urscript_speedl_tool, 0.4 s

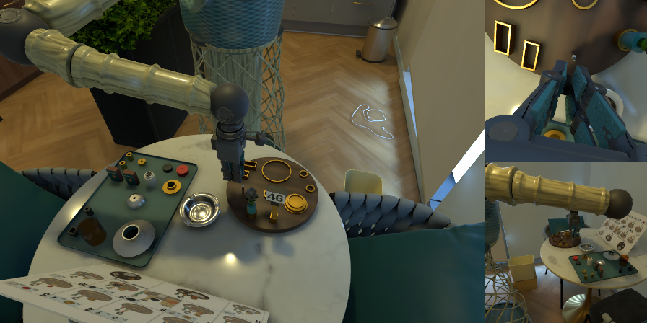R -39 582 510, -1 100 1, -27 1 -96, 11. Camera 1431, -2 72 69, 100 3 0

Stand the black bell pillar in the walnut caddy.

speedl(in_tool([0.056, 0.009, -0.002, 0.00, 0.00, 0.00]), a=5)
rq_move(240)
